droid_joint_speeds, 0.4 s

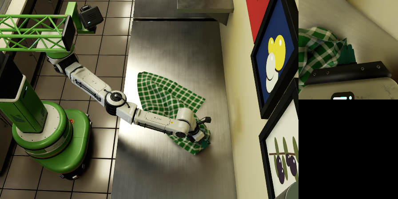R joints 45 89 -101 33 -89 51 -44, 1052 -330 931, 49 -22 -84, 44 -77 46, 2. Torso joints 380. Camera 871 -966 2339, -7 54 -84, 100 6 -5

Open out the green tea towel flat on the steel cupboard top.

[0.00, 0.00, 0.00, 0.00, 0.00, 0.00, 0.00, 0.75, 0.000]
